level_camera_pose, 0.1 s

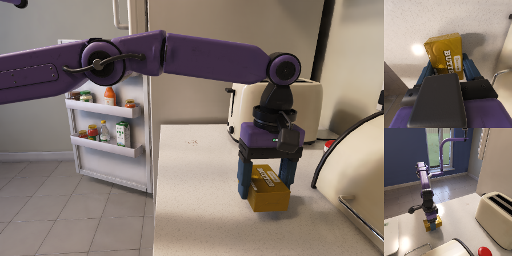R 138 254 396, 0 100 0, 99 0 11, 66. Camera 300, 1 33 94, 100 -3 0
R535564349500600500599500511066

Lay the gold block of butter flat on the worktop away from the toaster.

R535565349500600500599500511057
